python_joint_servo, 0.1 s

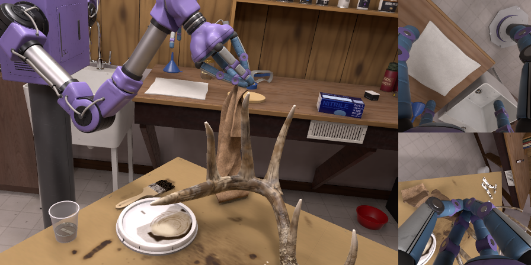R joints 50 18 101 59 -131 122, 747 -395 344, 72 -13 -68, 12 -94 31, 1, tips 0 -13 179, 8 -5 181, 17 8 182, 3 8 177. L joints 0 139 117 -68 83 -96, 444 406 298, 0 0 -100, 0 -100 0, 195, tips 0 110 179, 110 0 179, 0 -110 179, -110 0 179. Camera 698 -1289 583, -5 91 -41, 99 10 9
right.servo_j([0.871, 0.316, 1.768, 1.028, -2.295, 2.131])
right.gripper.move(0.001)
right.move_thumb(0.000, -0.013, 0.179)
right.move_index(0.008, -0.005, 0.181)
right.move_middle(0.017, 0.008, 0.182)
right.move_ring(0.003, 0.008, 0.177)
left.servo_j([-0.005, 2.428, 2.035, -1.190, 1.448, -1.670])
left.gripper.move(0.195)
left.move_thumb(0.000, 0.110, 0.179)
left.move_index(0.110, 0.000, 0.179)
left.move_middle(0.000, -0.110, 0.179)
left.move_ring(-0.110, 0.000, 0.179)

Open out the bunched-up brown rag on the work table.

right.servo_j([0.989, 0.295, 1.636, 0.967, -2.253, 2.066])
right.gripper.move(0.000)
right.move_thumb(0.000, 0.014, 0.160)
right.move_index(-0.033, 0.000, 0.147)
right.move_middle(0.000, -0.039, 0.147)
right.move_ring(0.036, 0.000, 0.149)
left.servo_j([-0.004, 2.425, 2.034, -1.190, 1.449, -1.670])
